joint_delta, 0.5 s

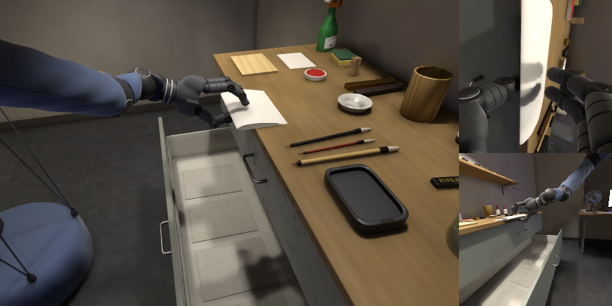R joints 65 47 -110 100 30 -52 80, 923 -256 480, 93 -1 -37, 37 0 93, 30, tips 0 -27 176, 15 25 178, -15 25 178. Torso joints 794. Camera 738 -970 890, 17 77 -61, 97 -23 -2

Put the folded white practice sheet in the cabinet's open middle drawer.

R503497492497503500503491t500505500i500495500m500494500
